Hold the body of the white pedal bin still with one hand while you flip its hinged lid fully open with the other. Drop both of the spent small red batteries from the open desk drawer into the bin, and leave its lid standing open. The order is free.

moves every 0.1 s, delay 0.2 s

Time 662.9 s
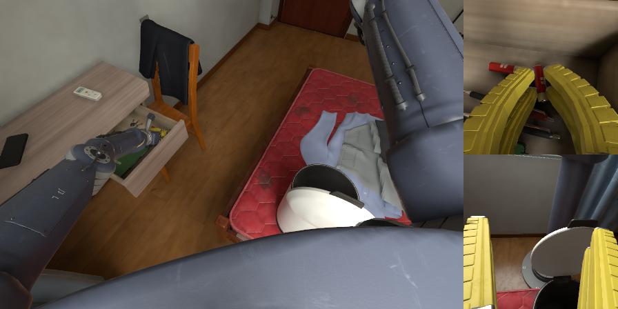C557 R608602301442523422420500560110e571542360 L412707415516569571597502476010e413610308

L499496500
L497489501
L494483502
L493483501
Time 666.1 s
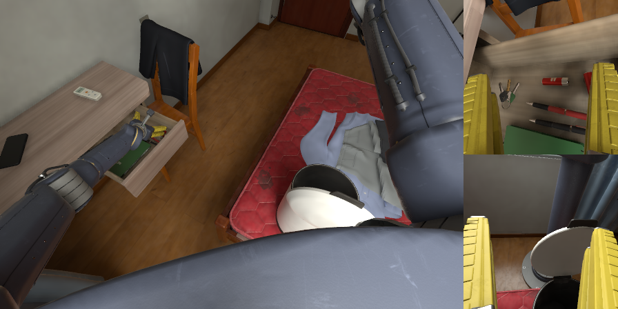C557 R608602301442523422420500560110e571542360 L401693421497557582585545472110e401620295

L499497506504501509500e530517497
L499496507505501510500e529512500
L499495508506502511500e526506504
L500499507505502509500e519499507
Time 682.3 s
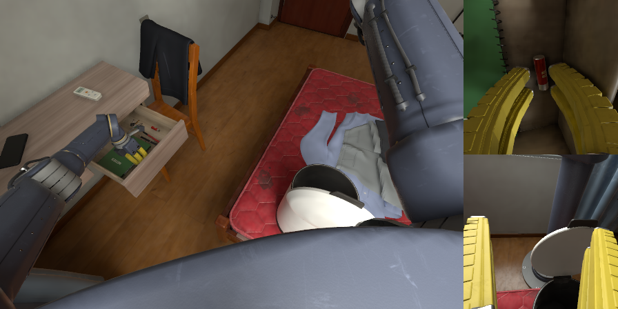C557 R608602301442524422420500560110e571542360 L398708372522597493588477459023e396612299

L498506502502504509500
L497504502502505508500
L498503501502503505490
L500502500501502502490
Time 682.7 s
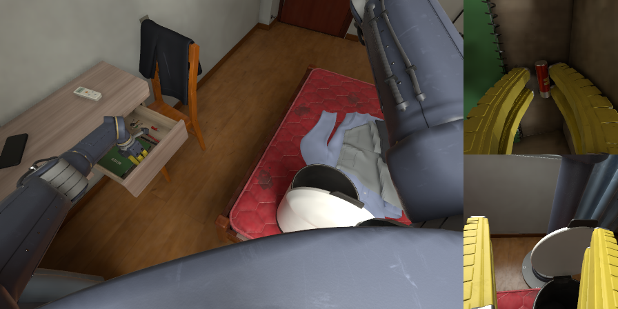C557 R608602301442523422420500560110e571542360 L398711373512599494588487455020e397613299

hold
hold
hold
hold
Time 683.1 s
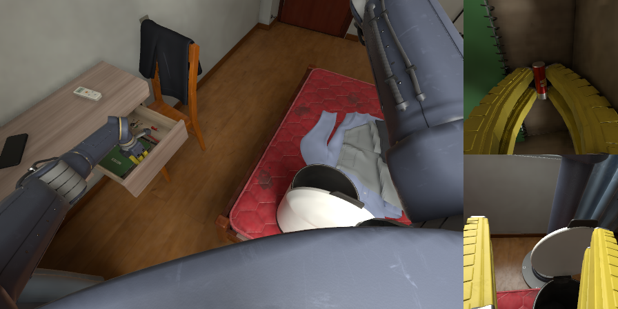C557 R608602301442523422420500560110e571542360 L398711373508600495588490453012e396613299

L499491500
L498479500
L496464501e472490490
L494456501500499499500
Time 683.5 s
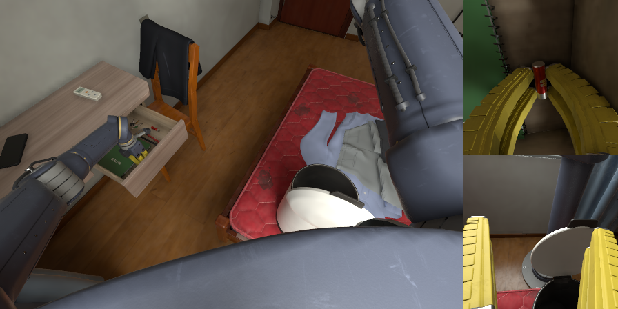C557 R608602301442523422420500560110e571542360 L397707373508600495588491453012e392612297

L488450500500496500500
L482449497500492501500
L474449494500487501500
L466452492500484501500
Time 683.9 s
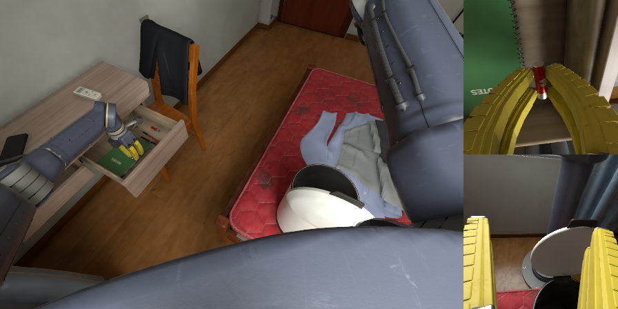C557 R608602301442523422420500560110e571542360 L393688373507600497590492458012e378605292

L457458490499483502500
L451466490499482503500
L445478492500483503500e480488486
L442488493500484502500
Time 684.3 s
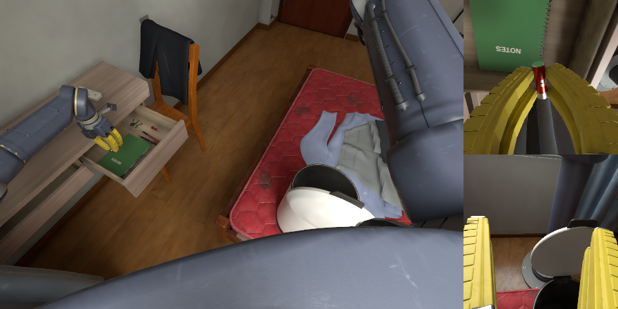C557 R608602301441523422420500560110e571542360 L376670369504600498598495480012e364595286

L440496493500485502500
L440500494501486503500
L447507498501488502500
L456514502500492502500
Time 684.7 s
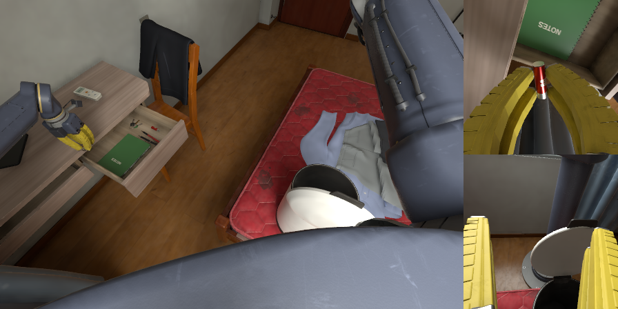C557 R608602301442523422420500560110e571542360 L352667366502600500600498503012e359592282

L471517507500496502500
L482516507
L492510505
hold
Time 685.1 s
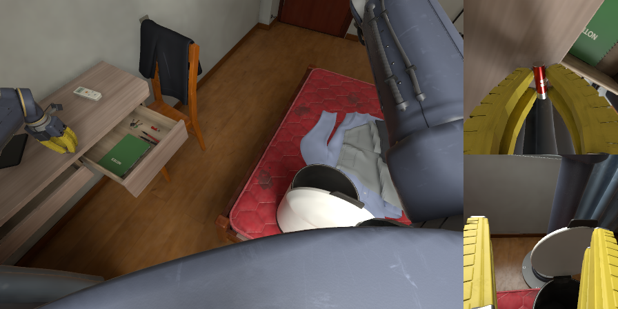C557 R608602301442524422420500560110e571542360 L338673368501600500599499511012e366592289

hold
hold
hold
hold
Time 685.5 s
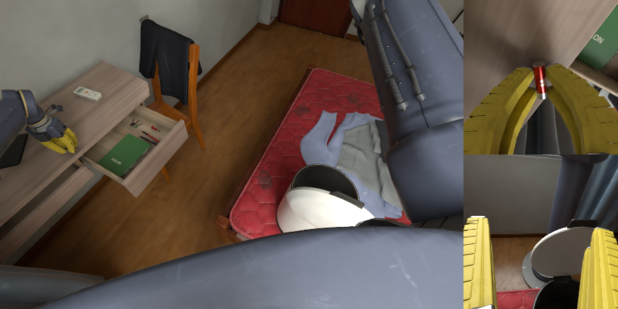C557 R608602301442523422420500560110e571542360 L337674368500600500599500510012e367592290

L500501500
L500503500
L500504500
L501504500
L500504500
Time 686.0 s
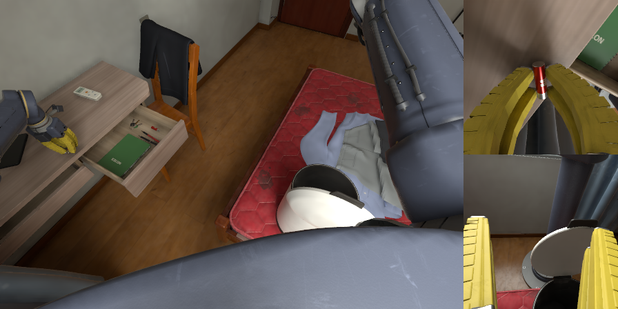C557 R608602301442523422420500560110e571542360 L337675368500600500599500510012e367593291

L500503500
L500502500
L500502500
L500503500
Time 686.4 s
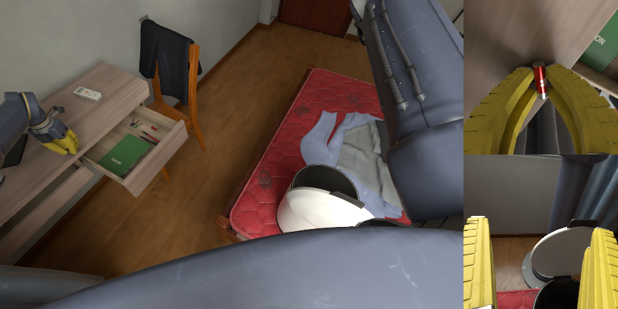C557 R608602301442523422420500560110e571542360 L337676368500600500599500510012e368593291

L500503500
L500500500
hold
hold
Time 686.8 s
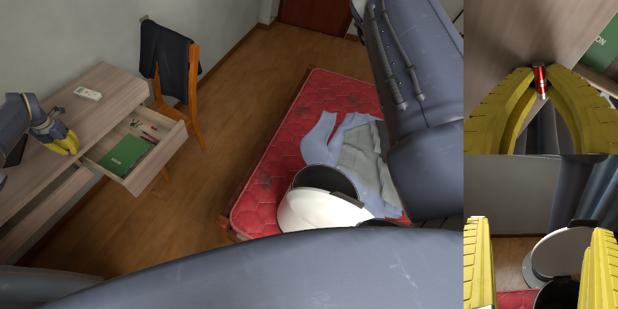C557 R608602301442523422420500560110e571542360 L337677368500600500599500510012e368593292

hold
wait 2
L500500500500500500514
hold
hold
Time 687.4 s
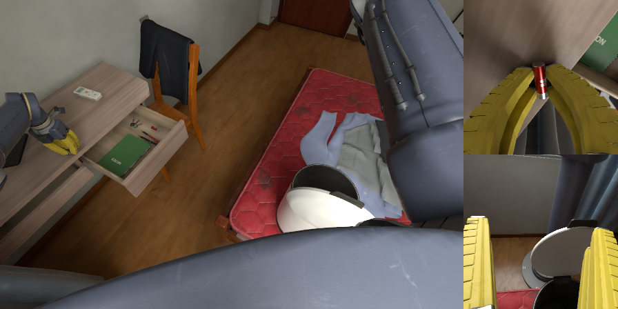C557 R608602301442523422420500560110e571542360 L337677368500600500599500510012e368593292

hold
hold
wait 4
L500493500
L500484500
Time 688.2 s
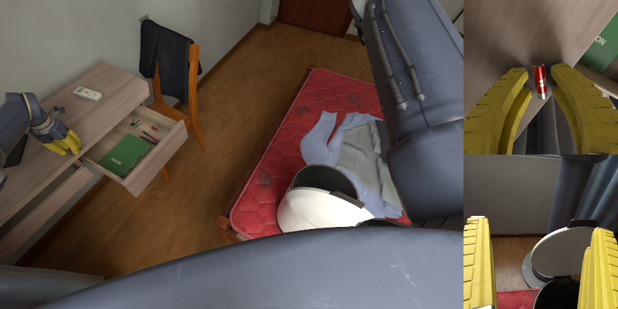C557 R608602301442523422420500560110e571542360 L337677368500600500599500510026e368593292

L499478499503500500500
L500479499507500500500
L500486497512500501500
L501494496516500501500
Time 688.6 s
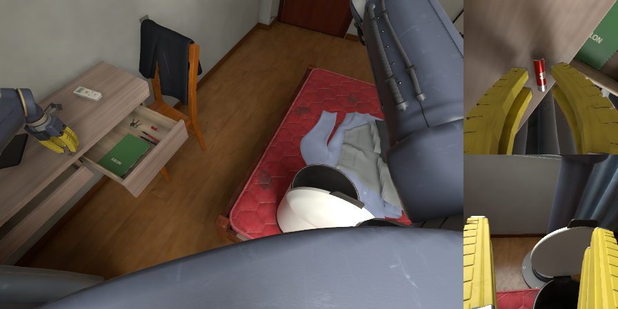C557 R608603301442523422420500560110e571542360 L337670368499600503599500510026e361591284

L500498496518500501500
L499498496519500501500
L500498497520500501500
L500499496520500501500
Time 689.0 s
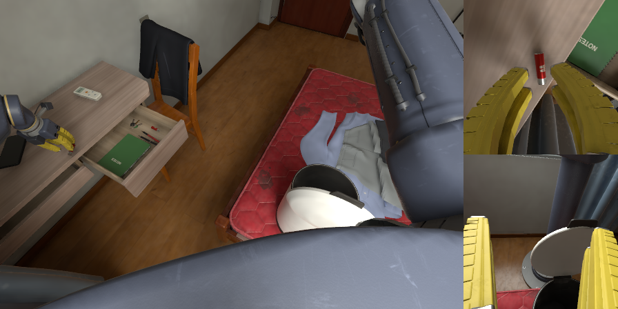C557 R608602301441523422420500560110e571542360 L337667367497597525599501510026e351597266

L501499496520500501500
L500498496520500502500
L500498496519500502500
L500499496519501502500
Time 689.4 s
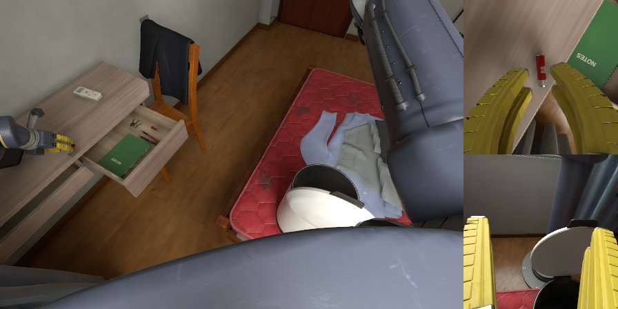C557 R608602301441523422420500560110e571542360 L337667365495588547599500510026e348602252

L500498496520501502500
L500498496520500502500
L501499496519500501500
L501499496519500501500
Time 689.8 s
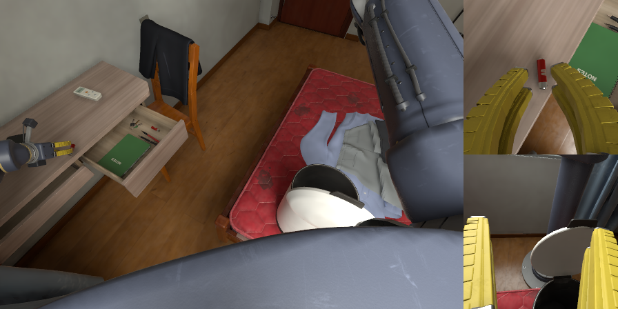C557 R608602301441523422420500560110e571542360 L337665363493569572600500510026e349610235

L500501496520500502500
L500503496520500502500
L500505496519500502500
L500506497519500502500
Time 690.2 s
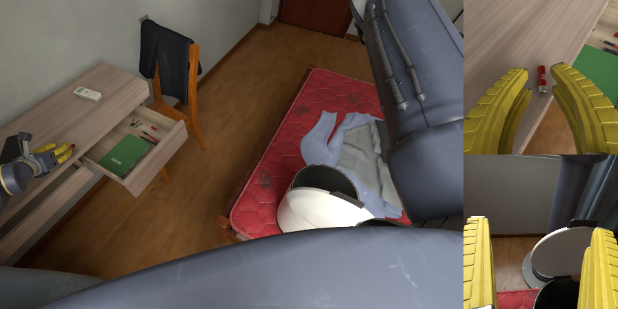C557 R608602301441523422420500560110e571542360 L338665362492548588600500510026e354619226

L500506497518499502500
L500506497515499502500
L501504498510500501500
hold
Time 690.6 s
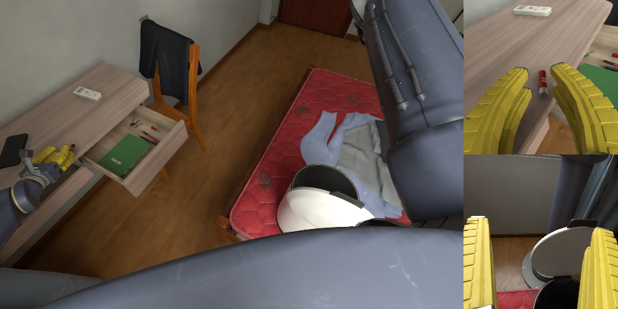C557 R608602301442523422420500560110e571542360 L338667360491524597600500510026e358624223

hold
hold
hold
hold
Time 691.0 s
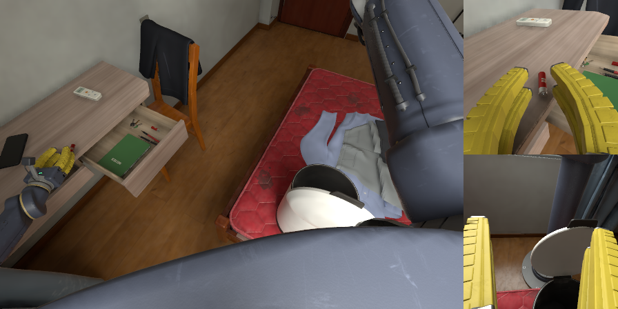C557 R608602301442523422420500560110e571542360 L338667360491518598600500509026e358624224

hold
hold
hold
hold
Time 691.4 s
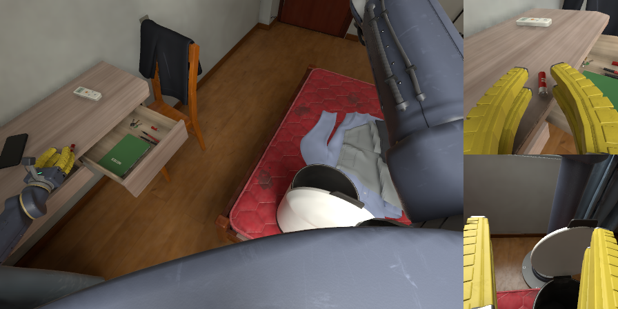C557 R608602301442523422420500560110e571542360 L338667360491518598600500510026e358624224

hold
hold
hold
hold
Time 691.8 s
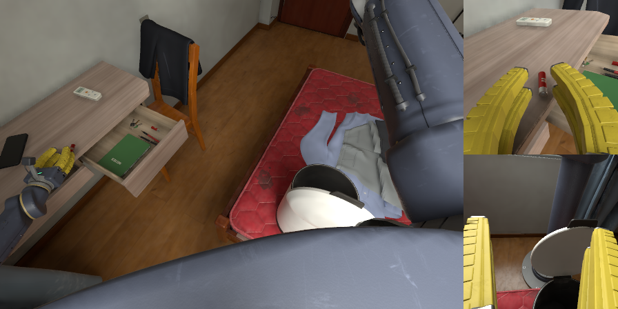C557 R608602301442523422420500560110e571542360 L338667360491518598600500510026e358624224

hold
hold
hold
hold
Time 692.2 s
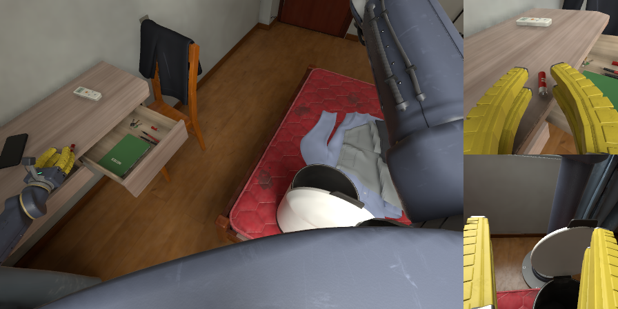C557 R608602301442523422420500560110e571542360 L338667360491518598600500510026e358624224

hold
hold
hold
hold
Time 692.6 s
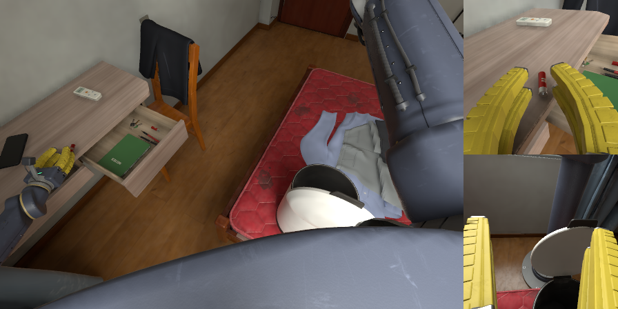C557 R608602301442523422420500560110e571542360 L338667360491518598600500510026e358624224

hold
hold
hold
hold
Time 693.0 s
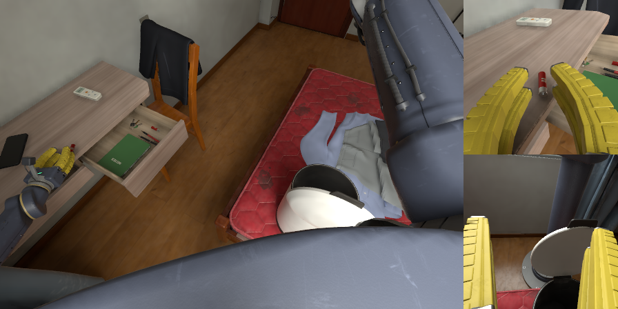C557 R608602301442523422420500560110e571542360 L338667360491518598600500510026e358624224

hold
hold
hold
hold
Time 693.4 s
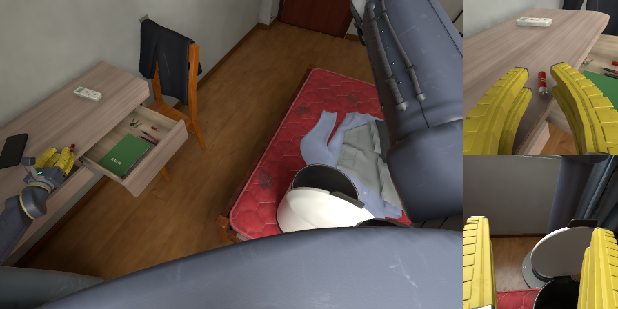C557 R608602301442523422420500560110e571542360 L338667360491518598600500510026e358624224

hold
hold
hold
hold
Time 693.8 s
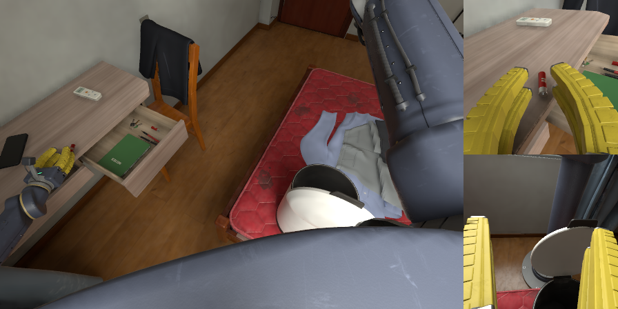C557 R608602301442523422420500560110e571542360 L338667360491518598600500510026e358624224

hold
hold
hold
hold
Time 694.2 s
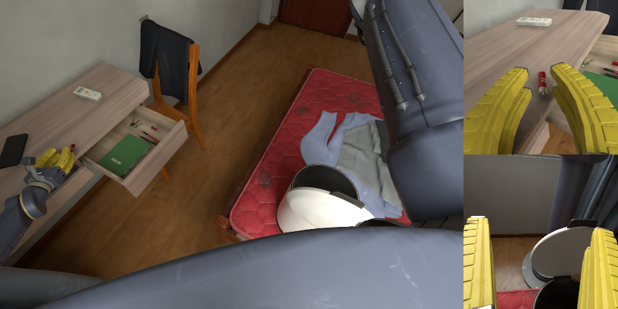C557 R608602301442523422420500560110e571542360 L338667360491518598600500510026e358624224

hold
hold
hold
hold
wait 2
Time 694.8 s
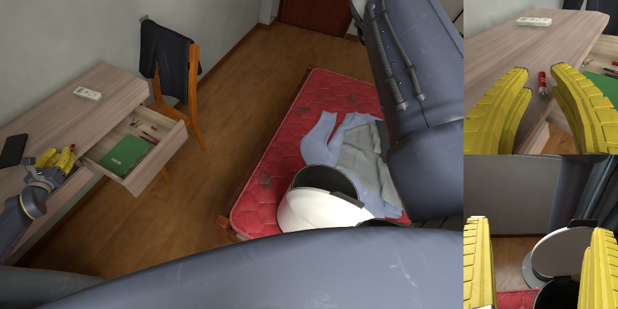C557 R608602301442523422420500560110e571542360 L338667360491518598600500510026e358624224

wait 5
L499500501
L499503505
L499507510
L500509513
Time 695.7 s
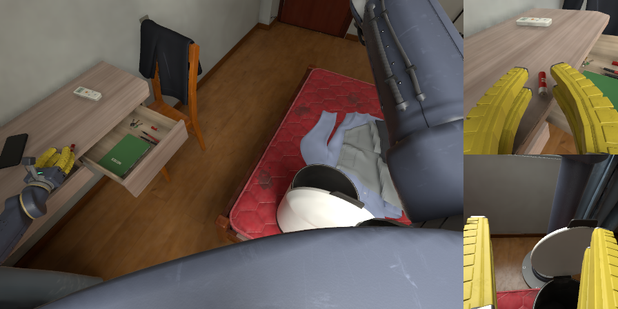C557 R608602301442523422420500560110e571542360 L338667360491518598600500510026e358624224

L499509512
L499508508
L499506505
L500504502
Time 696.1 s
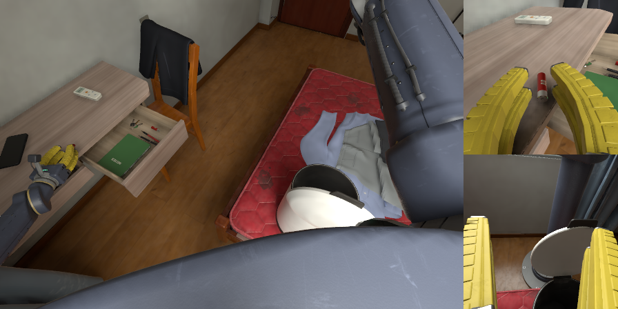C557 R608602301442523422420500560110e571542360 L337671365491518598600500509026e359624231

hold
hold
L500500500500500500480
hold
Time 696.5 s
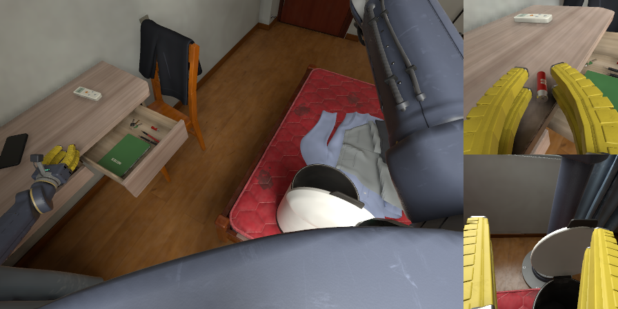C557 R608602301442523422420500560110e571542360 L337672366491518598600500510026e359624232

hold
hold
hold
hold
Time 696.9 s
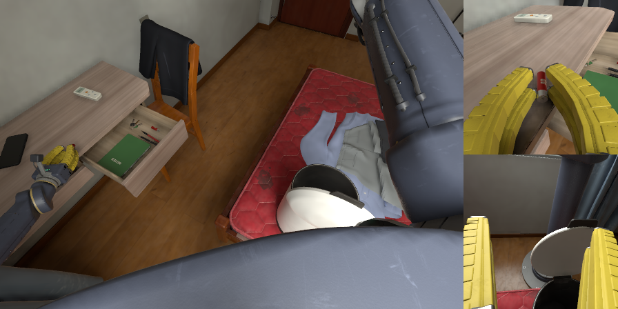C557 R608602301442523422420500560110e571542360 L337672366491518598600500510012e359624232

hold
hold
hold
L500500500500500500504
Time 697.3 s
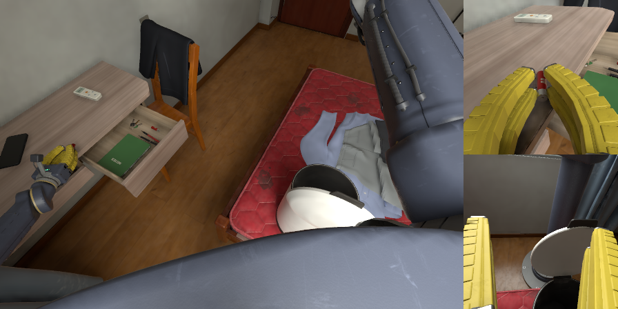C557 R608602301442523422420500560110e571542360 L337672366491518598600500510010e359624232

hold
hold
L500495499
L500489498
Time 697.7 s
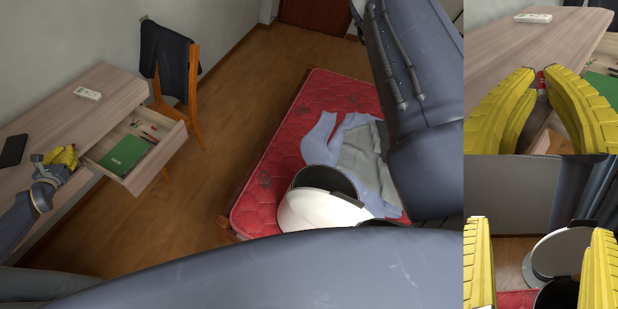C557 R608602301442523422420500560110e571542360 L337672366491518598600500510010e359624232

L500486497
L500487498
L501493499
hold
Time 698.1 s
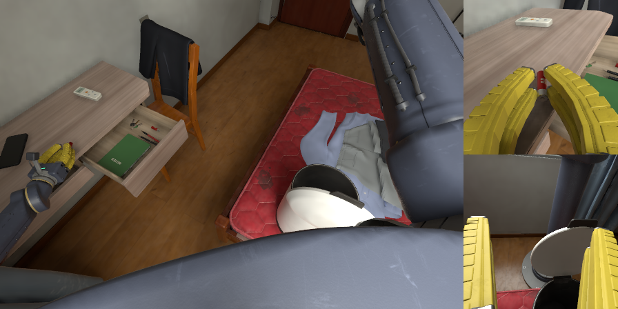C557 R608602301442523422420500560110e571542360 L337668365491518598600500510010e358623229

L500500500
hold
hold
hold
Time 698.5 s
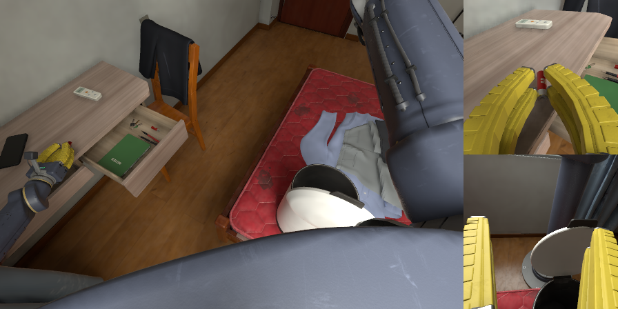C557 R608602301442523422420500560110e571542360 L337667365491518598600500510010e358623229

hold
hold
hold
hold
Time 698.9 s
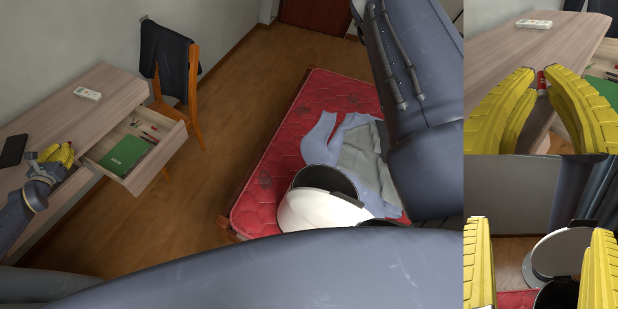C557 R608602301442523422420500560110e571542360 L337667365491518598600500510010e358623229

hold
hold
hold
hold
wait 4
